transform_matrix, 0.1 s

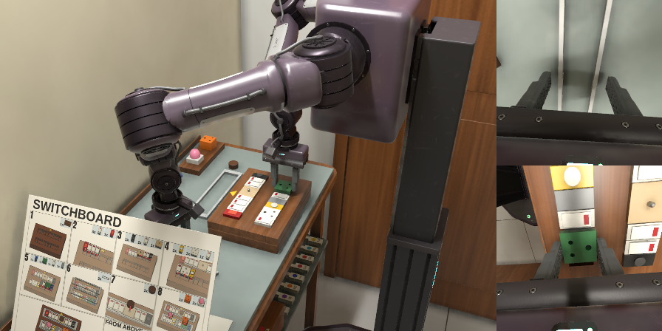R 249 -91 93, -1 0 -100, 100 2 -1, 44. L 419 214 56, -1 0 -100, 29 96 -1, 74. Base. Camera -171 1081 935, 35 -77 -53, -91 -40 -1
right matrix: -0.020 1.000 -0.010 0.249 1.000 0.020 -0.001 -0.091 -0.001 -0.010 -1.000 0.093; gripper: 0.044
left matrix: -0.956 0.293 -0.005 0.419 0.293 0.956 -0.004 0.214 0.004 -0.005 -1.000 0.056; gripper: 0.074
base: 0.000 0.000 0.000

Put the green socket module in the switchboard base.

right matrix: -0.022 1.000 -0.006 0.249 1.000 0.022 0.000 -0.091 0.000 -0.006 -1.000 0.087; gripper: 0.035
left matrix: -0.956 0.293 -0.005 0.419 0.293 0.956 -0.003 0.214 0.004 -0.004 -1.000 0.056
